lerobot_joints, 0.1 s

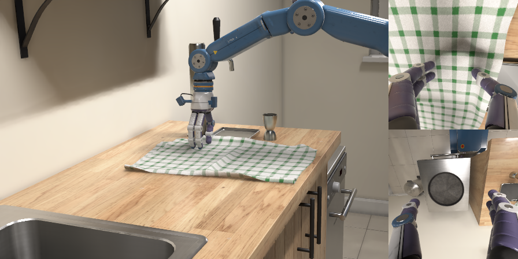R joints 164 1 83 -1 -80 -90, 533 -234 1226, 0 0 -100, 0 100 0, 126, tips 0 -75 146, 12 74 147, -12 74 147. L joints 114 5 50 -9 -63 89, 696 296 933, 0 11 -99, 0 -99 -11, 70, tips 0 44 145, 12 -43 147, -12 -43 147. Torso joints 729. Camera 76 1709 1340, 40 -88 -23, -91 -41 -4
{"right_j1.pos": 164.0, "right_j2.pos": 1.3, "right_j3.pos": 83.4, "right_j4.pos": -1.2, "right_j5.pos": -79.7, "right_j6.pos": -90.3, "right_grip.pos": 100, "right_thumb_x.pos": 0.0, "right_thumb_y.pos": -74.9, "right_thumb_z.pos": 145.6, "right_index_x.pos": 11.5, "right_index_y.pos": 73.6, "right_index_z.pos": 146.7, "right_middle_x.pos": -11.5, "right_middle_y.pos": 73.6, "right_middle_z.pos": 146.7, "left_j1.pos": 113.8, "left_j2.pos": 4.8, "left_j3.pos": 50.0, "left_j4.pos": -8.9, "left_j5.pos": -62.5, "left_j6.pos": 89.4, "left_grip.pos": 55, "left_thumb_x.pos": 0.0, "left_thumb_y.pos": 43.9, "left_thumb_z.pos": 145.4, "left_index_x.pos": 11.5, "left_index_y.pos": -42.5, "left_index_z.pos": 146.5, "left_middle_x.pos": -11.5, "left_middle_y.pos": -43.0, "left_middle_z.pos": 146.6, "t1.pos": 728.6}

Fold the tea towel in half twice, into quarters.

{"right_j1.pos": 164.1, "right_j2.pos": 1.3, "right_j3.pos": 83.4, "right_j4.pos": -1.2, "right_j5.pos": -79.7, "right_j6.pos": -90.3, "right_grip.pos": 100, "right_thumb_x.pos": 0.0, "right_thumb_y.pos": -74.9, "right_thumb_z.pos": 145.6, "right_index_x.pos": 11.5, "right_index_y.pos": 73.6, "right_index_z.pos": 146.8, "right_middle_x.pos": -11.5, "right_middle_y.pos": 73.6, "right_middle_z.pos": 146.8, "left_j1.pos": 111.4, "left_j2.pos": 4.8, "left_j3.pos": 44.8, "left_j4.pos": -8.6, "left_j5.pos": -63.7, "left_j6.pos": 89.0, "left_grip.pos": 55, "left_thumb_x.pos": 0.0, "left_thumb_y.pos": 44.3, "left_thumb_z.pos": 145.3, "left_index_x.pos": 11.5, "left_index_y.pos": -42.6, "left_index_z.pos": 146.5, "left_middle_x.pos": -11.5, "left_middle_y.pos": -42.8, "left_middle_z.pos": 146.9, "t1.pos": 728.6}
